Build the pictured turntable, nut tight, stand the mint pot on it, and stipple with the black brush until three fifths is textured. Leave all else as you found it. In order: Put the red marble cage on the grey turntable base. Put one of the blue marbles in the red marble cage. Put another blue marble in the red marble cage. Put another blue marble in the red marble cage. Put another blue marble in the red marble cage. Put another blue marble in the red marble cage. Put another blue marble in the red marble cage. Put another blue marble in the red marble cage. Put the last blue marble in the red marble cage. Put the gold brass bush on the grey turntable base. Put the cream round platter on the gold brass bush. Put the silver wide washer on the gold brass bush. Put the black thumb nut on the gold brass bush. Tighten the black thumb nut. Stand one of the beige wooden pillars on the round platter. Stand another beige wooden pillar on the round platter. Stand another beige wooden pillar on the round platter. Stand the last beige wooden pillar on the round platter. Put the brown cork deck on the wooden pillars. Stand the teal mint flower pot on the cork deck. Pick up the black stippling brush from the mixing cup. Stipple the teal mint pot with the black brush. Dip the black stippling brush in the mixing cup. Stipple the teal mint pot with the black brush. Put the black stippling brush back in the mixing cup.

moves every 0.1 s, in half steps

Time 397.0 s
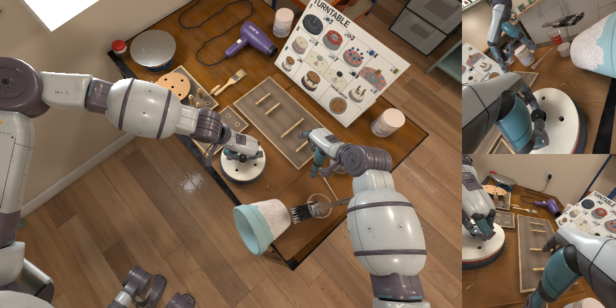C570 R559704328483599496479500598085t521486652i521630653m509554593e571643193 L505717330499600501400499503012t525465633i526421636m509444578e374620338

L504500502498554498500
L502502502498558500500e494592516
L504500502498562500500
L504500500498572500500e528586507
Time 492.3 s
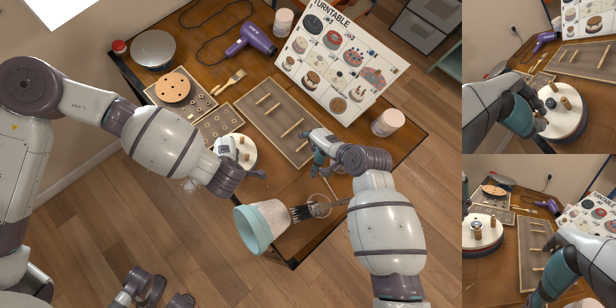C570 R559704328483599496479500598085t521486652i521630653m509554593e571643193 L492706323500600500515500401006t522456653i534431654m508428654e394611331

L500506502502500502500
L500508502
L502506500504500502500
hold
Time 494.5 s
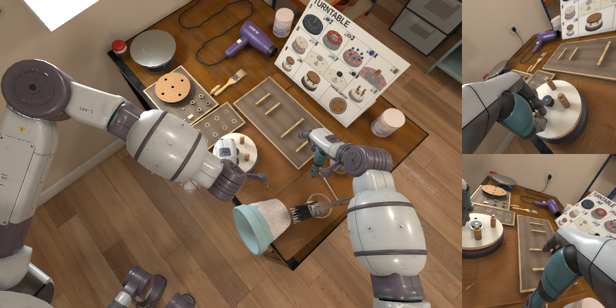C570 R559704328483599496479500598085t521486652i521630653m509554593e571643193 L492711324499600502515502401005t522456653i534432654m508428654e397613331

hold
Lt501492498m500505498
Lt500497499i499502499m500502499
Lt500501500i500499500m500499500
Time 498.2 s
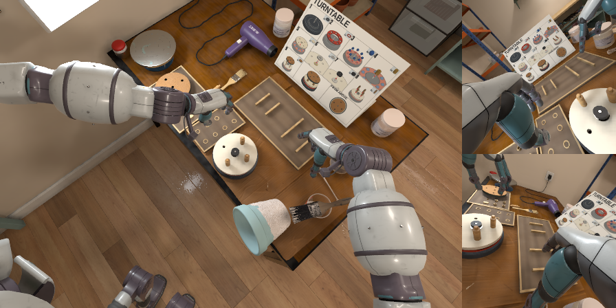C570 R559704328483599496479500598085t521486652i521630653m509554593e571643193 L482695362507599513420513441053t521479654i534405655m509405654e345614335

L487508548508538498500t500501500i500499500m500499500
L489508548508536498500t500504500i500496500m500496500
L489508548510536498500t500501500i500499500m500499500
L491510546512536498500t500504500i500496500m500496500e488512500
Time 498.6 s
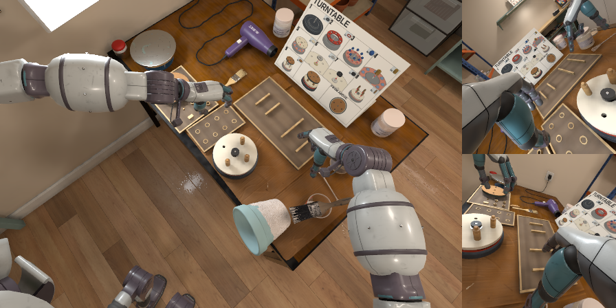C570 R559704328483599496479500598085t521486652i521630653m509554593e571643193 L480696371511598516409516462058t521481654i534402655m509402655e340618336

L491510546514536498500t500501500i500499500m500499500
L493510546514536498500t501504500i500496500m500496500
L495512546516534498500t501501500i500499500m500499500
L495516546518534496500t500504500i500496500m500496500
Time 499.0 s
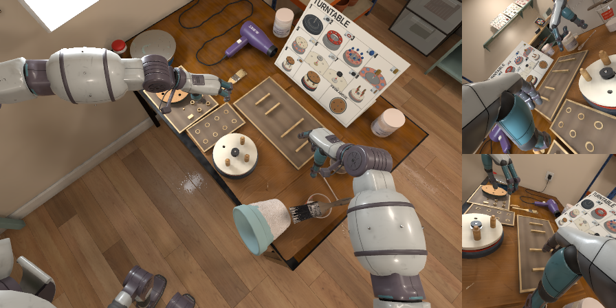C570 R560704328483599496479500598085t521486652i521630653m509554593e571643193 L479697380517596522403520487064t521484654i534400655m509399655e338624337

L495518544518534496500t500501500i500499500m500499500
L495518544520534496500t500505500i500496500m500496500
L497518544520532496500t500502500i500499500m500499500e500570508
L497520544522532495500t500505500i500496500m500496500
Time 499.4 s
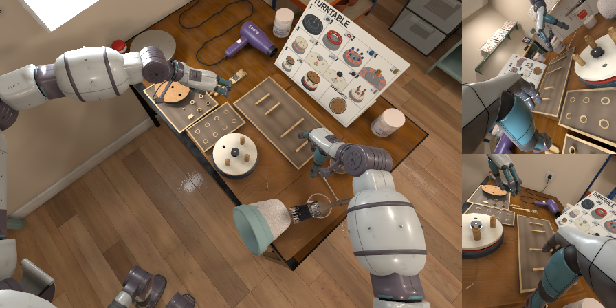C570 R559704328483599496479500598085t521486652i521630653m509554593e571643193 L478701390526592530404522516071t521488654i534396655m509396654e337639338

L499518544522532495500t500501500i500499500m500499500
L497522544522532495500t500505500i500495500m500495500
L497520544522532493500t500502500i500498500m500498500
L497522544522532493500t500505500i500495500m500495500
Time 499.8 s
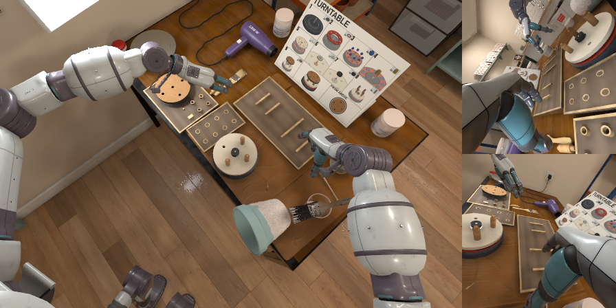C570 R559704328483599496479500598085t521486652i521630653m509554593e571643193 L478705399537586536411521540078t521491654i534392655m509392654e339653339

L497520544522532495500t500502500i500498500m500498500e528546503
L499518542520530496500t500505500i500495500m500495500
L499514538518526498500t500503500i500498500m500498500
L499514532514520498500t500505500i500495500m500495500
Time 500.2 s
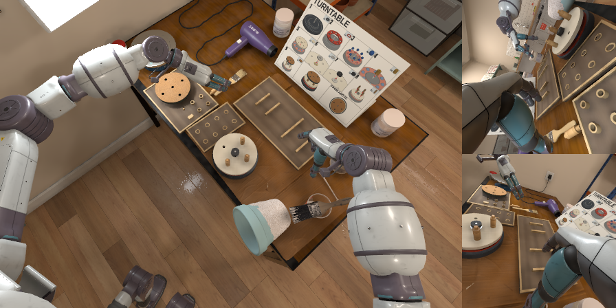C570 R560704328483599496479500598085t521486652i521630653m509554593e571643193 L478708408548579538422517561086t521495654i534388655m509388655e345662340

L499508526512516498500t500503500i500498500m500498500
L498508516508512500500t500505500i500495500m500495500
L500504510506508500500i500496500m500496500
L502504504t500503500
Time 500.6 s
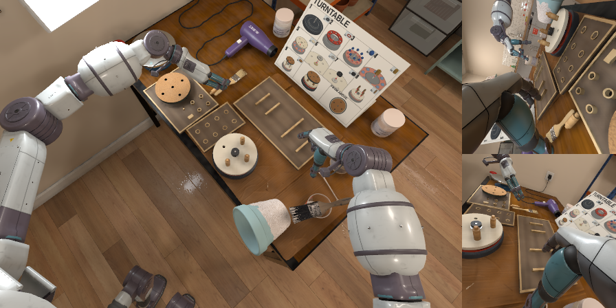C570 R559704328483599496479500598085t521486652i521630653m509554593e571643193 L478709412552576538429514569096t521501654i534384655m509384655e349665340

hold
hold
hold
Li499499500m500501500
Lt500503500i496496500m498517497
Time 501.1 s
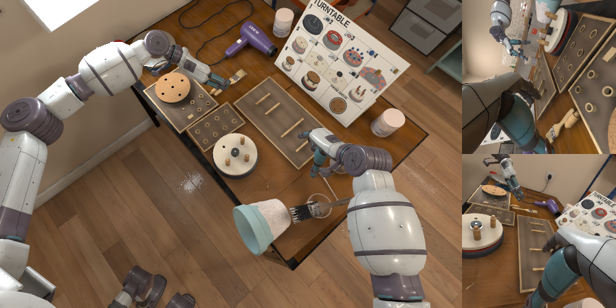C570 R559704328483599496479500598085t521486652i521630653m509554593e571643193 L478710412552576538429514569099t521502654i534382655m509383654e349665340

Lt500507499i492492499m497548478
Lt501510499i492490499m499557455
Lt501509498i492492498m501541448
Lm502518464
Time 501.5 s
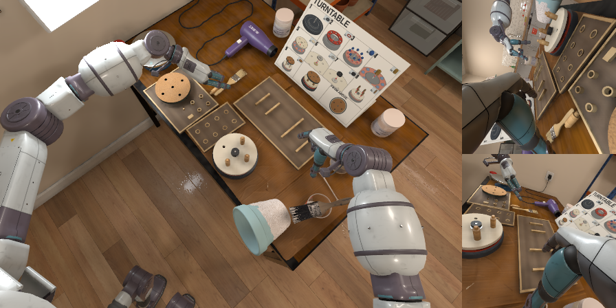C570 R559704328483598496479500598085t521486652i521630653m509554593e571643193 L478710412552576538429514569085t522512652i524370653m508442606e349665340

hold
Li499501500m500502492
Lm500501494
Lt499499501i499502501
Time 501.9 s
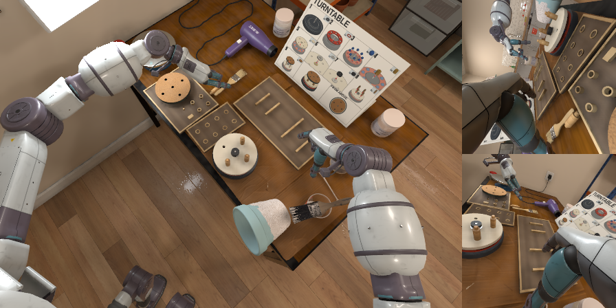C570 R559704328483598496479500598085t521486652i521630653m509554593e571643193 L478710412552576538429514569085t522514652i522371653m508445594e349665340

L500502500t500499501
L500504500t500496501i500504501
L500508500i500503501
L500510500t500495501i500501500
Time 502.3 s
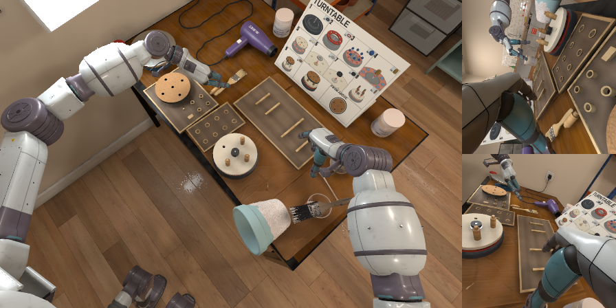C570 R559704328483599496479500598085t521486652i521630653m509554593e571643193 L478711412552576538429514569078t522511652i522377655m508446593e349665340

L500512500t500494501i500501500
L500514500t500495502i500504501m500500499
L500516500t500501500i500497499m501500500
L500516500t500499500i500498499m500500501
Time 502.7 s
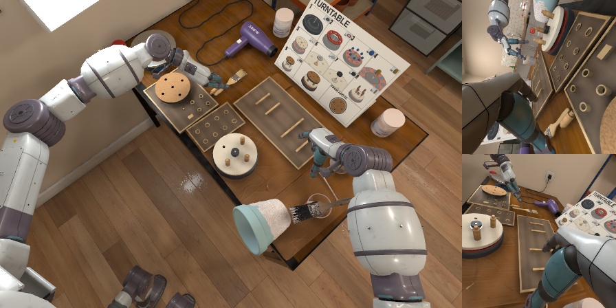C570 R559704328483599496479500598085t521486652i521630653m509554593e571643193 L479714412552576538429514569072t522507654i522382656m509446592e349667340

L500516500t499497499i499501498m500500501e500502500
L500516500t499492499i499505498
L498516500t500491499i500505498
L498516502t500490500i500506499
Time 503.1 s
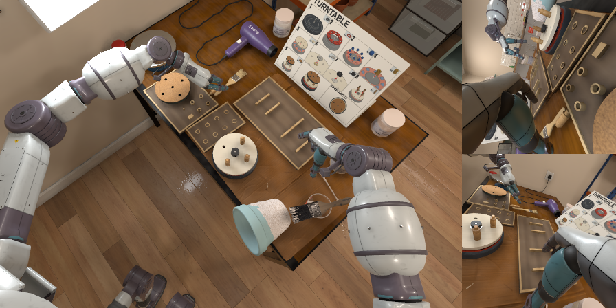C570 R560704328483599496479500598085t521486652i521630653m509554593e571643193 L478717412552576538429514569060t521498653i521388654m508446593e350668340

L500516502t500489500i500507500
L500516500t500490498i500510497
L502516498t501489491i501510491
L500516498t502490485i502510486
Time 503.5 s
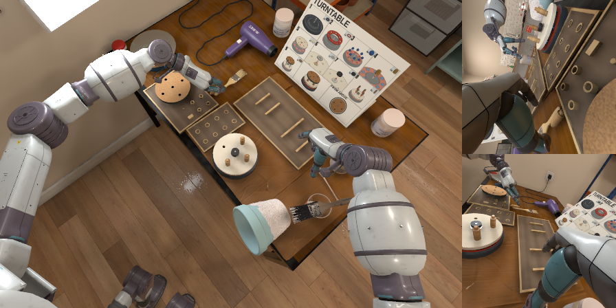C570 R560704328483598496479500598085t521486652i521630653m509554593e571643193 L478720412552576538429514569043t522486651i522399651m508446593e350670339

L500514500t503490482i503509484
L500516502t502493488i502509489
L502514502t501492494i501504495
L502514500t500494498i501503498
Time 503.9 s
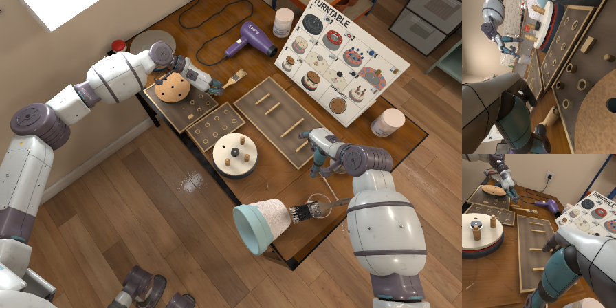C570 R559704328483599496479500598085t521486652i521630653m509554593e571643193 L479723412552576538429514569025t524473634i525410635m508446593e351671339

L500510498t500498499i501504499
L500508498t500498500i501505500
L500504500t500499500i500505500
Lt500497500
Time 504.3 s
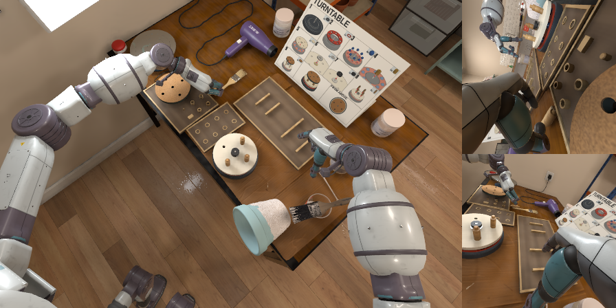C570 R559704328483599496479500598085t521486652i521630653m509554593e571643193 L478724412552576538429514569020t524471633i526415635m508446593e351672339

L500502500t500500499e500494500
Lt500496499i501505499m500500497
Lt500499500i500500501m500500499
Lt500499500i500502500
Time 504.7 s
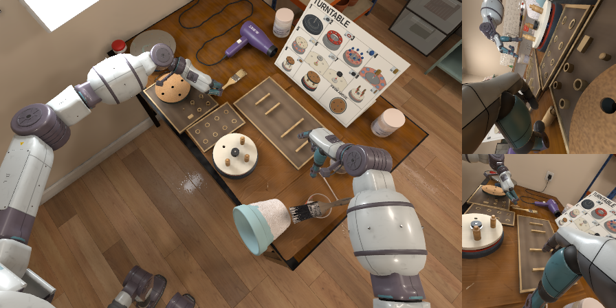C570 R559704328483598496479500598085t521486652i521630653m509554593e571643193 L478725412552576538429514569015t524468633i526418635m508446592e351672339

Lt500500501i500497501m500500502
L500502500m500500501
L500504500t500499500i500499500
L500506502
L500508502
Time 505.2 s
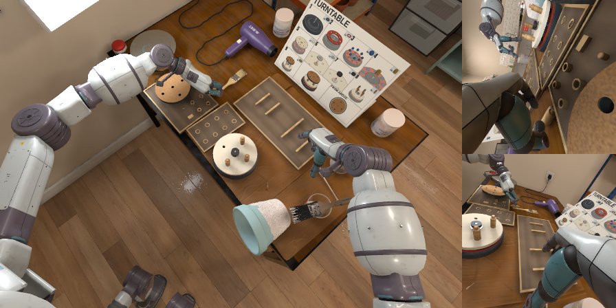C570 R559704328483599496479500598085t521486652i521630653m509554593e571643193 L478725412552576538429514569016t524467633i526416635m508446593e351672339

L498512502
L498514502t500499500i500501500
L498516502
L500518500
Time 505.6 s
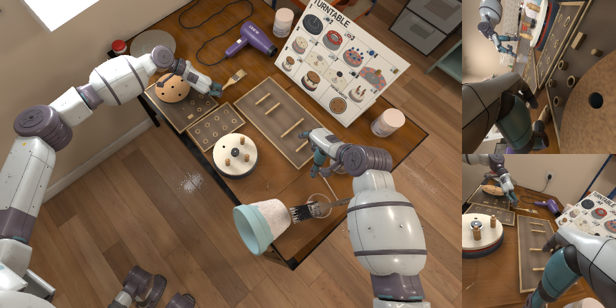C570 R559704328483599496479500598085t521486652i521630653m509554593e571643193 L478728413552576538429514569015t524467633i526417635m508446593e352674339

L500518500
L500514500
L498510500
L498508500
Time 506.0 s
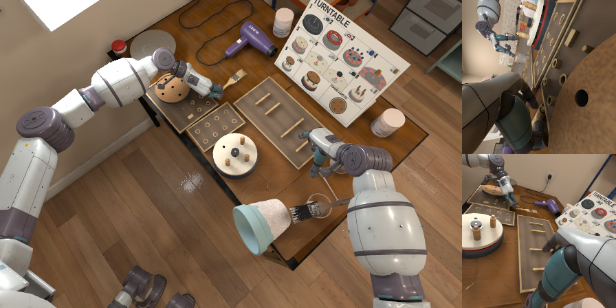C570 R560704328483598496479500598085t521486652i521630653m509554593e571643193 L478731412552576538429514569014t524467633i526417635m508446593e352675338

L500506500
L500504500
L500504500
hold
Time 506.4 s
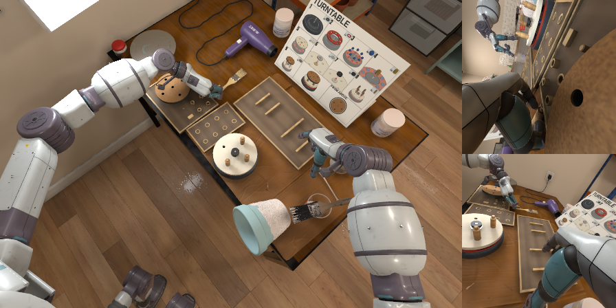C570 R559704328483599496479500598085t521486652i521630653m509554593e571643193 L478731412552576538429514569014t524467633i526417635m508446593e352676338

hold
Lt500501500
Lt500497500i501504500
Lt500496500i501505500
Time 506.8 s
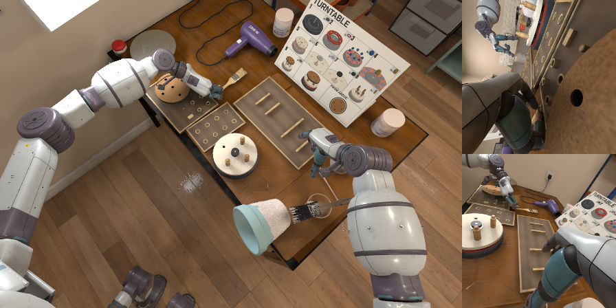C570 R559704328483599496479500598085t521486652i521630653m509554593e571643193 L478731412552576538429514569014t524467633i526418635m508446593e352676338

hold
Lt499497500i500505500
Li500505500
Lt500498500
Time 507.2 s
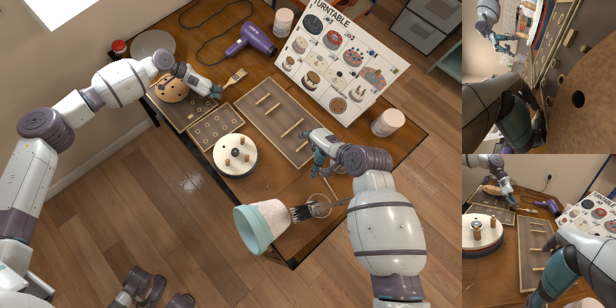C570 R559704328483599496479500598085t521486652i521630653m509554593e571643193 L478731412552576538429514569007t524462633i526423635m508446593e352676338

Lt500498500i500505500
Lt500497500
Lt500497500i500505500
Lt500496500i500505500
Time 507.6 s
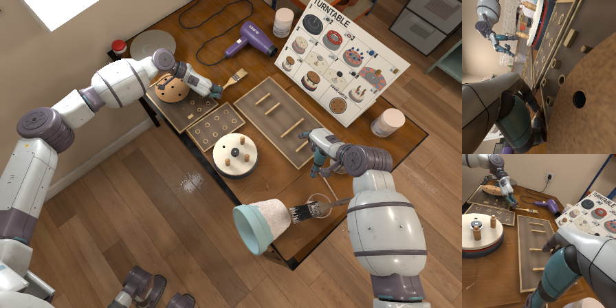C570 R559704328483599496479500598085t521486652i521630653m509554593e571643193 L478731412552576538429514569003t524460633i527426635m508446593e352676338

Lt500501500
Lt500499499i500501500
Lt501497498i501502499m500500496
Lt501495498
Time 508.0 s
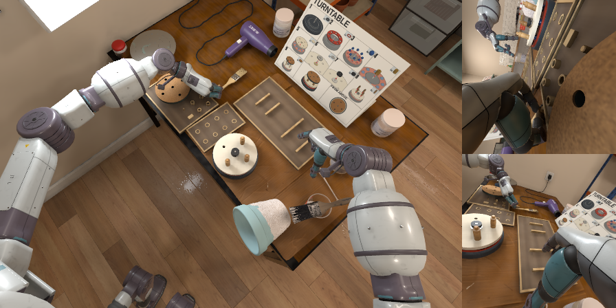C570 R559704328483599496479500598085t521486652i521630653m509554593e571643193 L478731412552576538429514569002t524460633i527428635m509446592e352676338

Lt501495498i501504498m500500496
Lm500500496
Lm500500496
Li500504499m500500496
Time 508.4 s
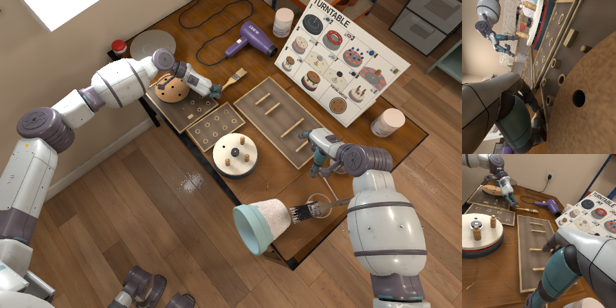C570 R559704328483599496479500598085t521486652i521630653m509554593e571643193 L478731412552576538429514569002t524459633i527428635m509446586e352676338

Lm500500496
Lt501495498m500500496
L500504500m500500496
L500502500m500500497
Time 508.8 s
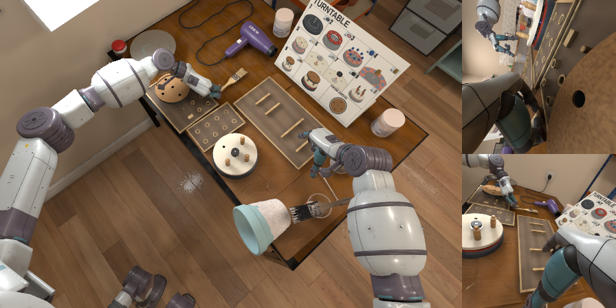C570 R559704328483599496479500598085t521486652i521630653m509554593e571643193 L478731412552576538429514569002t524459633i527428635m509446582e352676338

L500498500m500499497
L500492500
L500486500e496486502
L500482500t501497499i500503499m500500501
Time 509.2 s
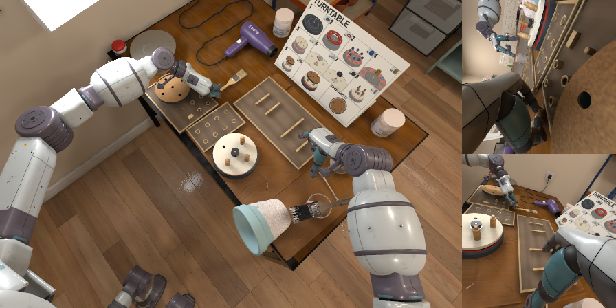C570 R559704328483598496479500598085t521486652i521630653m509554593e571643193 L478730412552576538429514569002t524459633i527428636m509445579e352675338

L498480500i500502499m500500503
L498482498m500500504
L500482500m500500504
L500484500
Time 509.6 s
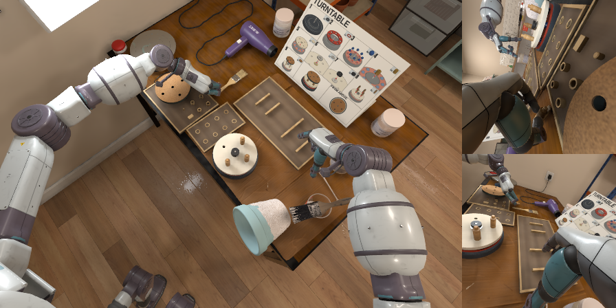C570 R559704328483598496479500598085t521486652i521630653m509554593e571643193 L478726412552576538429514569002t524459633i527428636m509445583e351673339

L502482502
L500482502
L502484500
L500490500
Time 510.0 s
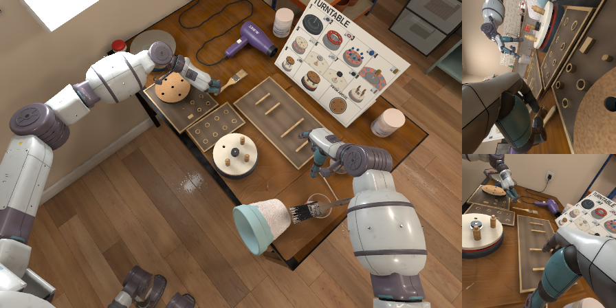C570 R559704328483598496479500598085t521486652i521630653m509554593e571643193 L478722412552576539429514569002t524459633i527428636m509445584e350671339

L500494500
hold
hold
L500490496498498500500
L502480492496496500500
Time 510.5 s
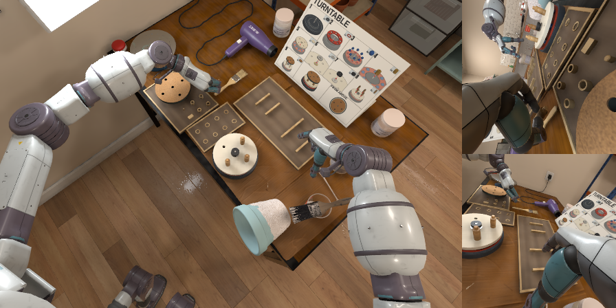C570 R559704328483598496479500598085t521486652i521630653m509554593e571643193 L478721412552576538428514568002t524459633i527428636m509445584e350671339

L502466488492494500500e488476502
L500458484488492500500
L500442480482490498500
L501438474478486499500m500501501e478466503
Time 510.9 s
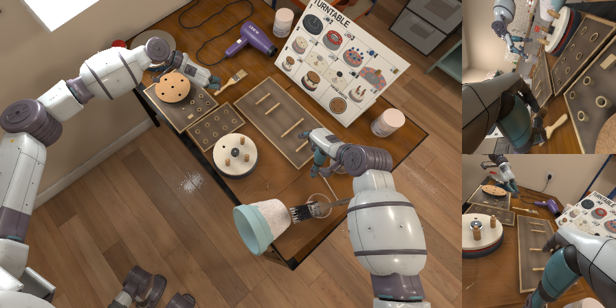C570 R560704328483598496479500598085t521486652i521630653m509554593e571643193 L478714410550579536425518564002t524459633i527428636m509445584e347666339

L505442470474482499500i500503499
L505454466472480501500t500498499i500502499
L505472462468480501500t500500501i500500501m500500509
L505486464468478499500t499497501i500503501
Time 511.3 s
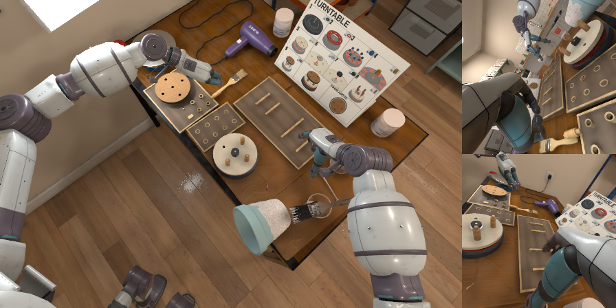C570 R559704328483598496479500598085t521486652i521630653m509554593e571643193 L479704403546584527418529550000t525456632i527430634m509446585e343659340

L503496464468478499500t499496501i500504501
L503496462468478499500i501505500e478484497
L505494462468478499500t500496500
L505494464468478499500t500496500
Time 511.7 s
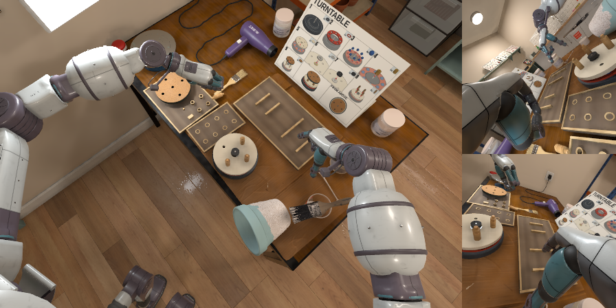C570 R559704328483598496479500598085t521486652i521630653m509554593e571643193 L479703394543589513411539526000t524452633i528434636m509446593e338656339

L503498466468478499500t501499499i500502499m500500499
L503498466468478499500t501497498i501505498m500500496
L503496466468478499500t501496497i501506497m500501496e484476498
L503494466468478499500m500500496
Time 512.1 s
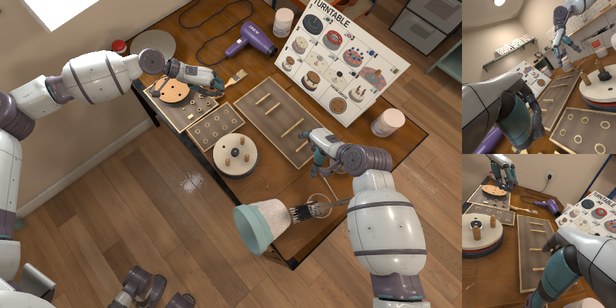C570 R559704328483598496479500598085t521486652i521630653m509554593e571643193 L480702386542591499409542502000t524451633i528436635m509446590e335653338

L503494466468478499500m500500496
L503496464468478501500m500500496
L503496464470478501500m500500496
L503498464470478499500m500500496
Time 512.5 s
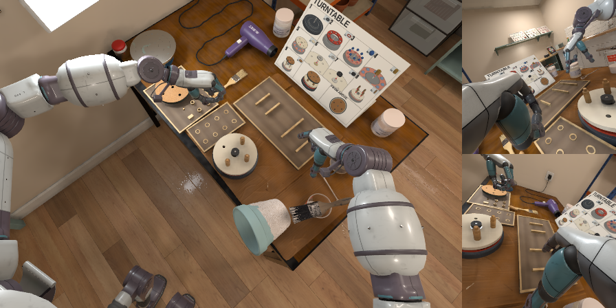C570 R559704328483598496479500598085t521486652i521630653m509554593e571643193 L481701378543589486411540479000t524451633i528436635m509446585e332647338

L503498466468478499500m500500496
L503498466468478499500m500500496e494462496
L503496466468478499500m500500497
L501496464470478501500m500499497
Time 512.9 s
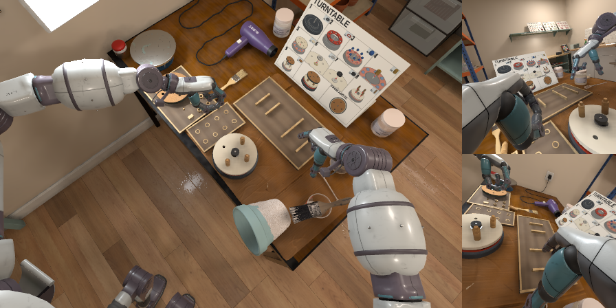C570 R559704328483598496479500598085t521486652i521630653m509554593e570642193 L482700371547584474416534457000t524451633i528436635m509446581e330640337

L499500462468478501500
L501498464468478501500m500499499
L501500464468478501500
L503498462470478501500
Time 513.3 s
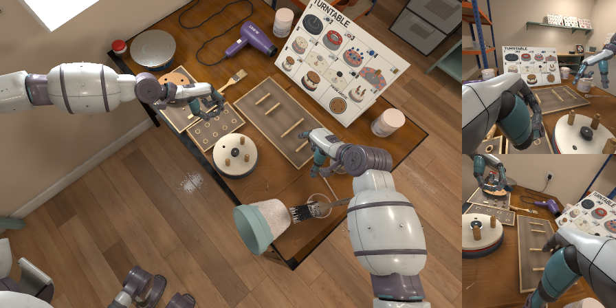C570 R559704328483598496479500598085t521486652i521630653m509554593e571643193 L482700363552577463424521438000t524451633i528436635m509445579e330631336

L505500462470478499500e508454494
L505500462470478499500
L505510456470480501500
L509514452472482501500
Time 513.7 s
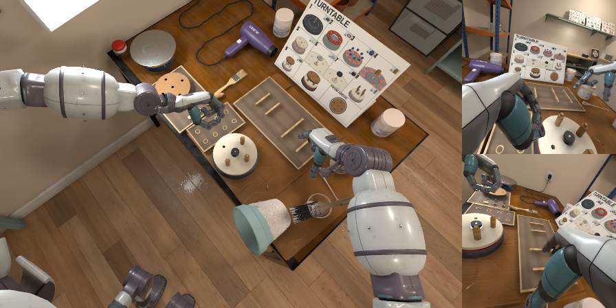C570 R559704328483598496479500598085t521486652i521630653m509554593e571643193 L483700355559568456435507424000t524451633i528436635m509445579e333620334

L511532450482488502500
L513542456492494500500
L515540462
L511534470
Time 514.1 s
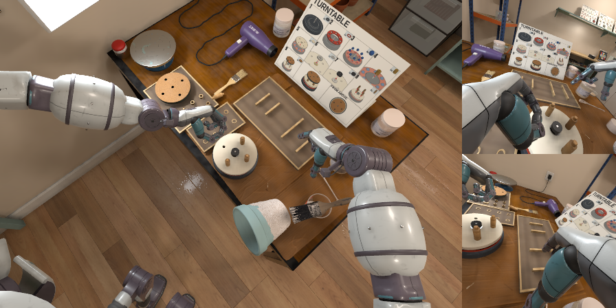C570 R560704328483598496479500598085t521486652i521630653m509554593e571643193 L486707345561564454440500420000t524451633i528436635m509445579e340615335

L507522478
L506516484
hold
hold
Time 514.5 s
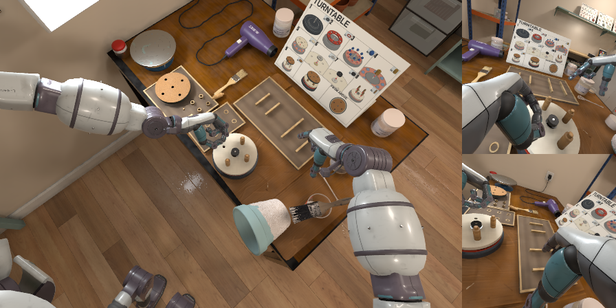C570 R559704328483599496479500598085t521486652i521630653m509554593e571643193 L487710342561564454440500420000t524451633i528436635m509445579e344614335

hold
L498496504502504502500t501494498i501505497
L496488510506508502500t501493497i501507496m500500501
L494480516510514500500t501495498i501504497m500500504
